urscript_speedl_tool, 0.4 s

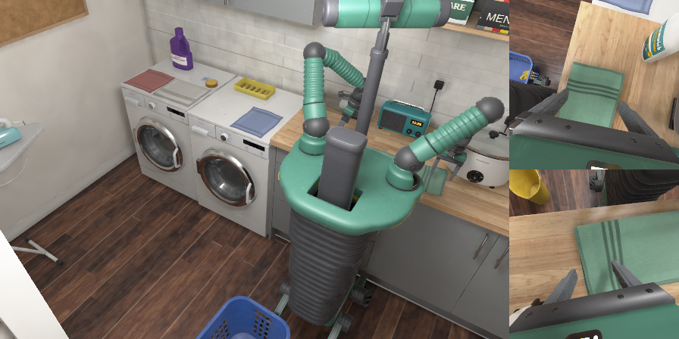R 898 1240 1398, -6 100 3, -89 -7 44, 76. L 457 1153 1668, -22 97 13, 53 0 85, 110. Base. Camera 2205, 1 66 75, 100 -1 0

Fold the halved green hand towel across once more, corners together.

speedl(in_tool([0.000, -0.011, 0.085, -0.01, -0.01, 0.08]), a=5) # right
rq_move(78) # right
speedl(in_tool([0.000, 0.000, 0.000, 0.00, 0.00, 0.00]), a=5) # left
rq_move(0) # left
set_base([0.000, 0.000, 0.000])
